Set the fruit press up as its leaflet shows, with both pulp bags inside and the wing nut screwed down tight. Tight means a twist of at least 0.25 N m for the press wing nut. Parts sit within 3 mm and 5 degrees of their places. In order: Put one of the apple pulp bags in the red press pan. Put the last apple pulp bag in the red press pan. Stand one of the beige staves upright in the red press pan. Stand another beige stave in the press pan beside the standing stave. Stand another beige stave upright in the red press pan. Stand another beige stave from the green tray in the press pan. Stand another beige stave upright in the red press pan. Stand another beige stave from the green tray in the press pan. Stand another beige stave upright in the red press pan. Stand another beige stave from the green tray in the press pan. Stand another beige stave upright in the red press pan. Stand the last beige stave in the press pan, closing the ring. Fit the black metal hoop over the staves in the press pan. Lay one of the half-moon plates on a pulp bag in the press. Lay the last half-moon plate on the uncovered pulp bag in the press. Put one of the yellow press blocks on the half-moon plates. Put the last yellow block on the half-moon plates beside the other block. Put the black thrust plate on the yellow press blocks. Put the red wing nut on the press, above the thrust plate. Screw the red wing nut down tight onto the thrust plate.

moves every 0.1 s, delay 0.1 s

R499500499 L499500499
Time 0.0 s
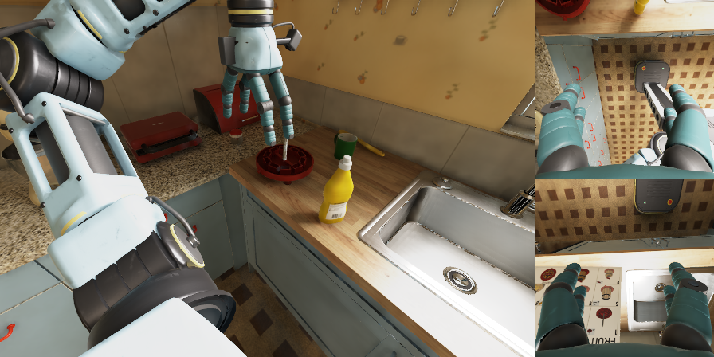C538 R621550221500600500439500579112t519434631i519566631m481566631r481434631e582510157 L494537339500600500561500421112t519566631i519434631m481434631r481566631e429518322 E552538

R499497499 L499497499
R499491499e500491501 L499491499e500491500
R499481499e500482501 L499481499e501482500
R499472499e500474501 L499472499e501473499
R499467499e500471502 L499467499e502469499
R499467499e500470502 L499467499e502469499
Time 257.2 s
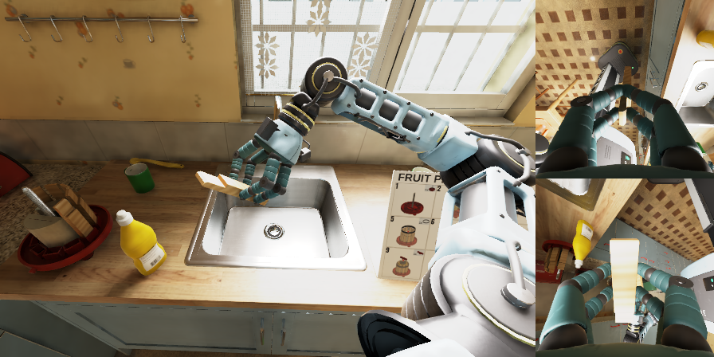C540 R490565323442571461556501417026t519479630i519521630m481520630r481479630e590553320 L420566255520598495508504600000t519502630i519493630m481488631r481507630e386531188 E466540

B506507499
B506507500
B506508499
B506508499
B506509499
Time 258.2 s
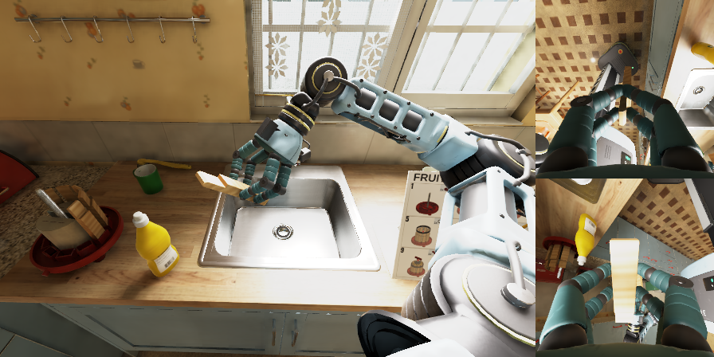C540 R490565323442571461556501417026t519479630i519521630m481520630r481479630e590553320 L420566255520598495508504600000t519502630i519493630m481488631r481507630e386531188 E466540

B507509499
B507509499
B507509499
B507509499
B506509499
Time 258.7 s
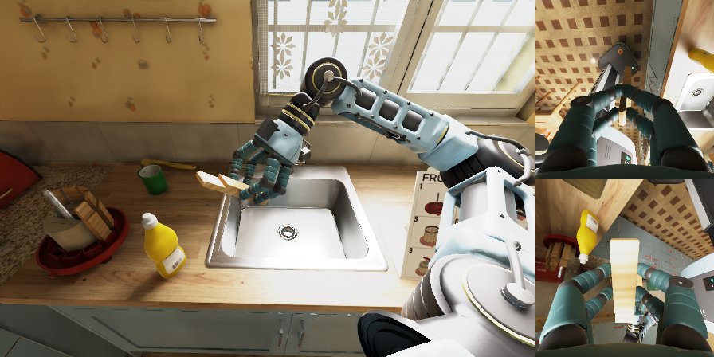C540 R490565323442571461556501417026t519479630i519521630m481520630r481479630e590553320 L420566255520598495508504600000t519502630i519493630m481488631r481507630e386531188 E466540

B506509499
B507509499
B507508500
B506508500
B506508499
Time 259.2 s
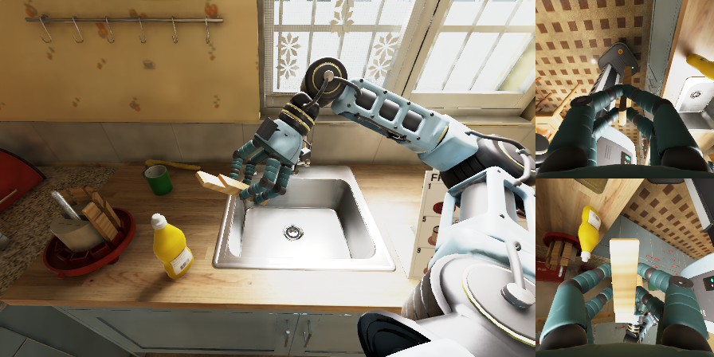C540 R490565323442571461556501417026t519479630i519521630m481520630r481479630e590553320 L420566255520598495508504600000t519502630i519493630m481488631r481507630e386531188 E466540

B506508499
B506507499
B505507499
B505507499
B505507499
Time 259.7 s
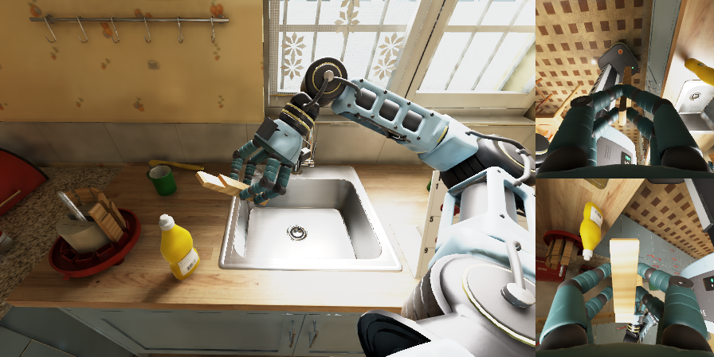C540 R490565323442571461556501417026t519479630i519521630m481520630r481479630e590553320 L420566255520598495508504600000t519502630i519493630m481488631r481507630e386531188 E466540

B505506500
B504505500
B504505499
B504505499
B503505500
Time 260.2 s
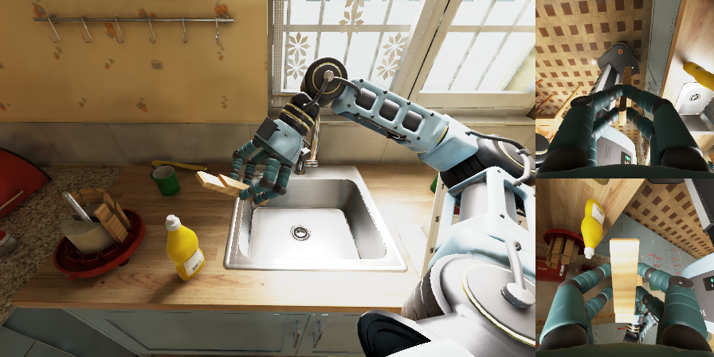C540 R490565323442571461556501417026t519479630i519521630m481520630r481479630e590553320 L420566255520598495508504600000t519502630i519493630m481488631r481507630e385531188 E466540

B503504500
B503503499
B502503499
B502502500
B501502500
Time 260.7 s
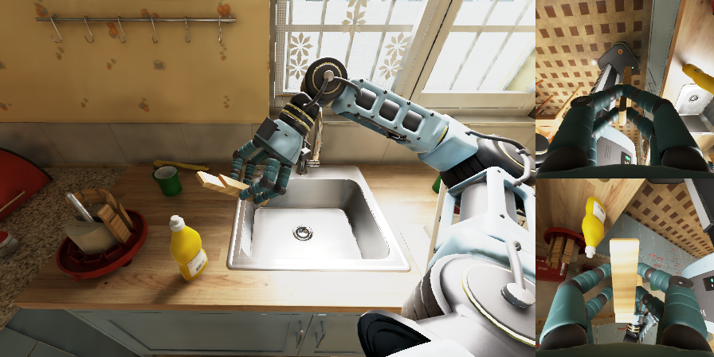C540 R490565323442571461556501417026t519479630i519521630m481520630r481479630e590553320 L420566255520598495508504600000t519502630i519493630m481488631r481507630e385531188 E466540

hold
B501501500
hold
B505507499
B513517498
